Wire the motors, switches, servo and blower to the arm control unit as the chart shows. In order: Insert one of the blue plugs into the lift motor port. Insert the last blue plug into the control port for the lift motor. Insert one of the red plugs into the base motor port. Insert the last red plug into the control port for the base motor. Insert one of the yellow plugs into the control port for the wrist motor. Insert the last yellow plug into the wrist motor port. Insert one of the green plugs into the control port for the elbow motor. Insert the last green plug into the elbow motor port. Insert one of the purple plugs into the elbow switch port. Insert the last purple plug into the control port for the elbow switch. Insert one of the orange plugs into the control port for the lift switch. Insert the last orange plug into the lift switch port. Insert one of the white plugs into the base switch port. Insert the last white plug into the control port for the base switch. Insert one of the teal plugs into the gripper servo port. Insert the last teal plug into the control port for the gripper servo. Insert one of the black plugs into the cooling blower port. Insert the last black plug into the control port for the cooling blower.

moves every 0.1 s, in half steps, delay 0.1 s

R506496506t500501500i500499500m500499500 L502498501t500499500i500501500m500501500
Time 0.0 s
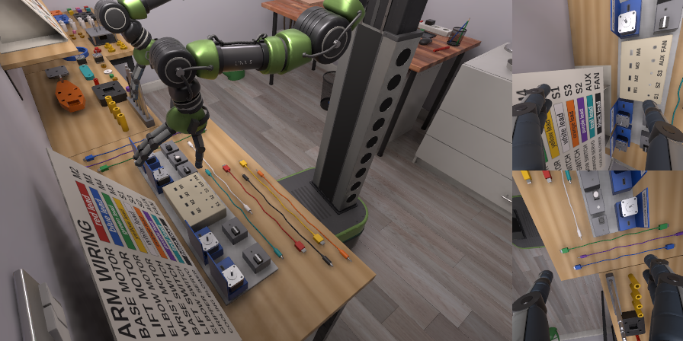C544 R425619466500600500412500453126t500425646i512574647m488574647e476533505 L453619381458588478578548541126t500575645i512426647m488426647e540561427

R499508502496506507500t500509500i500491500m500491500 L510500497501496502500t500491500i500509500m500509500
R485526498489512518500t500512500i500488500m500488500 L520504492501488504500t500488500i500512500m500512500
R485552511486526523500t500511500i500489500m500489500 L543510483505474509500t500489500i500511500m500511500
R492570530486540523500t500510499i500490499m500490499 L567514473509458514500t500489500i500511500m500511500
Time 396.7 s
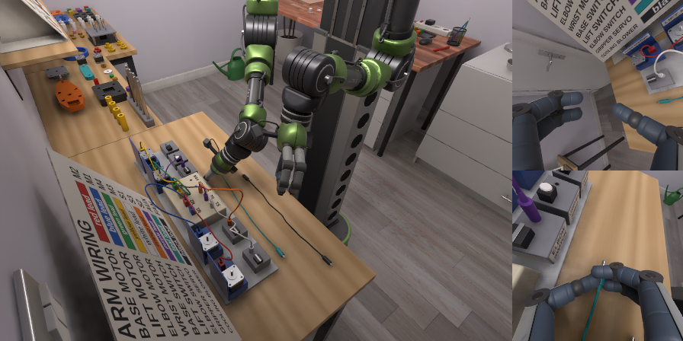C544 R470668430465576555559472576000t500494627i512501628m488513631e507583490 L517609347486561422490577563037t500527629i512474631m488473630e587584436

R501476504
R501488502
hold
hold
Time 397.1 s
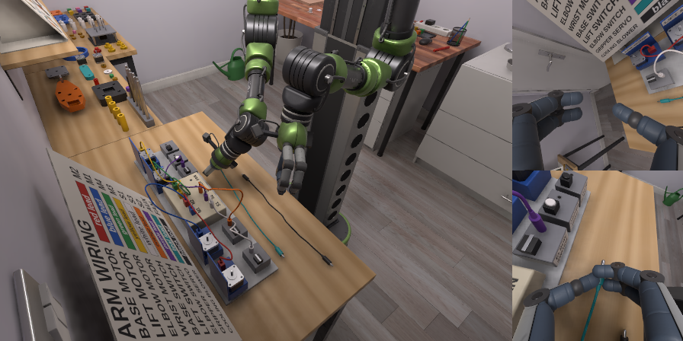C544 R470666430465576555559472576000t500494628i512502628m488513631e507583491 L517609347486561422490577563037t500527629i512474631m488473630e587584436

R501498502
hold
R502498506496502501500
R503496510492502500500
R507492517484504501500
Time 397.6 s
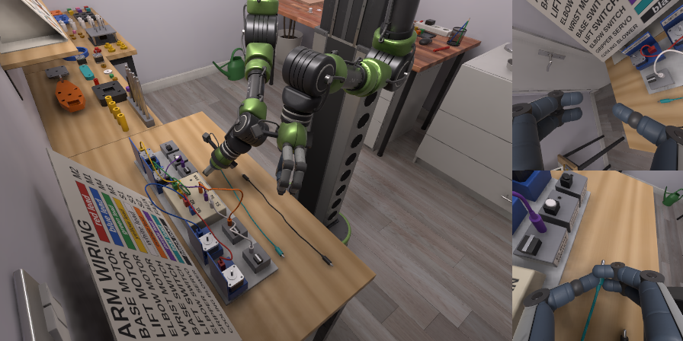C544 R470666431465576555560473576000t500494628i512502628m488513631e507584493 L517609347486561422490577563037t500527629i512474631m488473630e587584437

R511484524473504502500
R515474535461506503500
R518460547453508504500t500503499i500499499m500489492
R522450558449510503500t500504498i500498498m500488491
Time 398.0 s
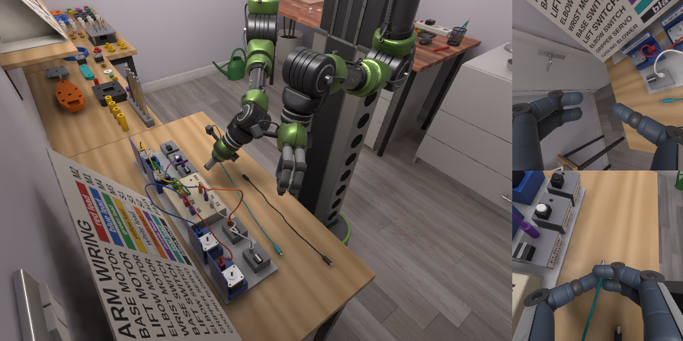C544 R472663434465584541562488577000t500494628i512502628m488513631e508586510 L517609347486561422490577563037t500527629i512474631m488473630e587584437

R526442565446510500500t500506497i500496497m500486490
R526436572445510498500t500508496i500495497m500485489
R523434577446510496500t500509496i500495497m500484489
R516438579450514494500t500510494i500494496m500483487
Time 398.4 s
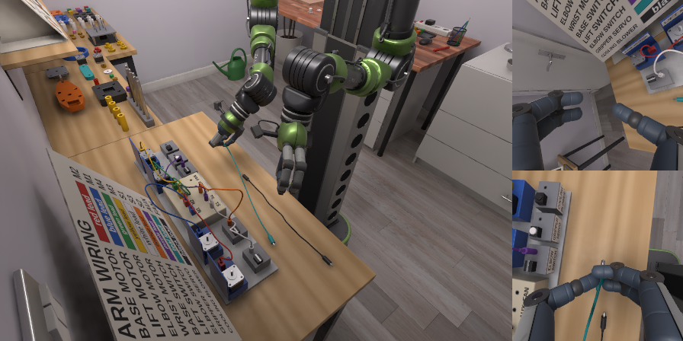C544 R477653445467593514567513573000t500494628i512501627m488513631e509582538 L517609347486561422490577563037t500527629i512474631m488473630e587584436

R502446581454520493500t500511494i500494496m500482487
R485462582460530491500i500493496m500481486
R469478583466538492500
R461490579469544493500
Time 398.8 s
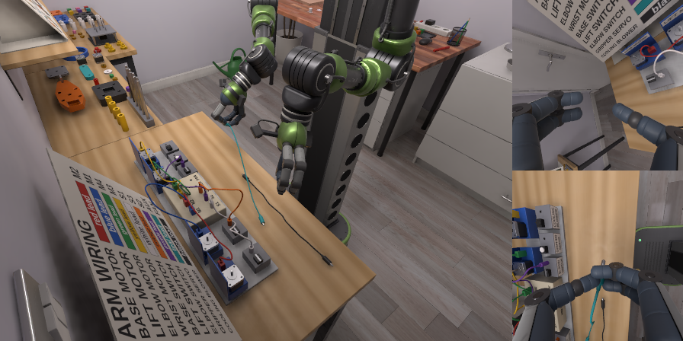C544 R476644461472595490579529554000t500494628i512500627m488513631e512574559 L517609348486561422490577563037t500527629i512474631m488473630e587584436

R460496575470546492500t500508497i500496498m500483488
R461500558469546493500t500505499i500498499m500485489
R459504536467544493500t500504500i500499499m500486490
R453508502463540497500t500504499m500485489
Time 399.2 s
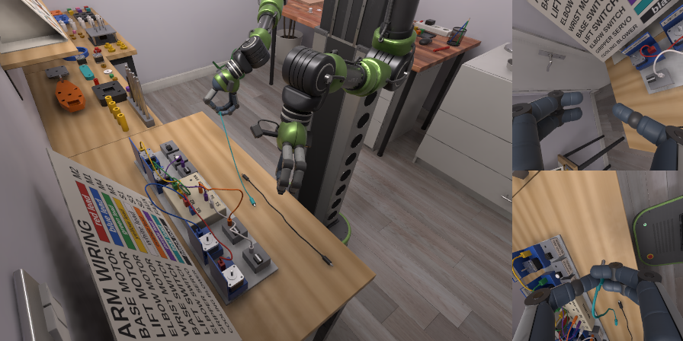C544 R468644472472594479592533523000t500494629i512501628m488513632e525569565 L517609348486561422490577563037t500527629i512474631m488473630e587584436

R443510469460538498500t500503500i500500499m500487491
R432512441456534499500t500505498i500498498m500486489
R425514427454532499500t500503499i500499499m500487491
R420516418454528499500t500505498i500498499m500486490
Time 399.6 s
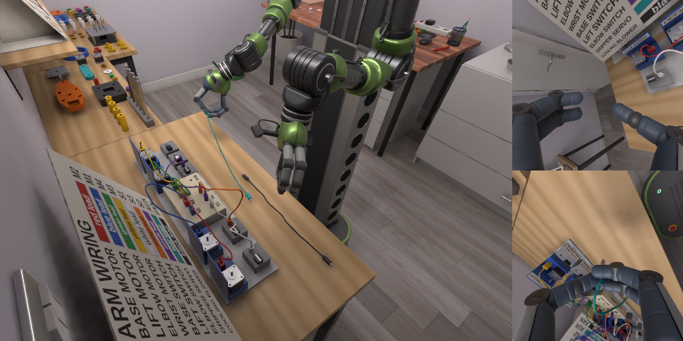C544 R459645465467587464594534497000t500493629i512501628m488513632e531573554 L517609348486561422490577563037t500527629i512474631m488473630e587584436

R417516414453526498500t500507497i500497498m500485489
R418518416455522497500t500508496i500495497m500483488
R422518421459518496500t500510494i500494496m500482487
R434524434465514496500t500511493i500493495m500481485
